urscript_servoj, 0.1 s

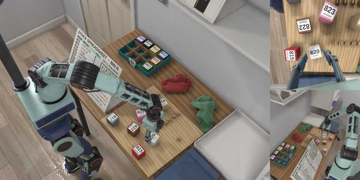R joints 75 52 33 98 -40 42 -132, 351 -402 880, 0 0 -100, 94 34 0, 66. Torso joints 430. Base. Camera -92 -991 2251, 31 51 -80, 83 -56 -4
servoj([1.3152, 0.9106, 0.5731, 1.7142, -0.6950, 0.7321, -2.3052])
rq_move(132)
set_torso([0.430])
set_base([0.000, 0.000, 0.0000])

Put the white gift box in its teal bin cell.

servoj([1.3073, 0.9236, 0.5635, 1.7110, -0.7024, 0.7190, -2.2982])
